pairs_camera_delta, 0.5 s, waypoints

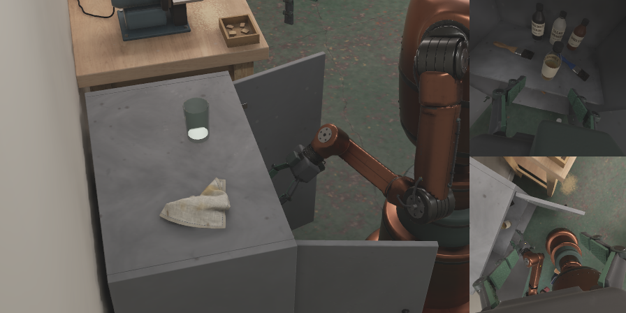R 193 -419 2040, 3 75 66, 53 -57 62, 138. L 96 117 2134, -70 63 34, -23 -65 73, 104. Camera 2177, -3 -75 -67

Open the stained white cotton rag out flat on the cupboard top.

R: position x=+1 y=+1 z=+0 | L: position x=+26 y=-18 z=-8 rotation rx=-0.2 ry=+0.3 rz=+0.1 grip=-1
